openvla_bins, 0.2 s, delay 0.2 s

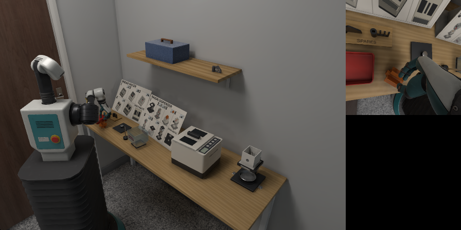R -571 19 1960, -48 82 32, 85 34 40, 14, tips 16 33 124, 23 62 125, 6 62 125, -10 41 65, -21 39 59. Base. Camera 1804, 0 -88 -48

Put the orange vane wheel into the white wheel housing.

131 138 136 127 128 128 49 128 128 128 128 128 128 128 128 128 128 128 128 128 128 128 128 128 128
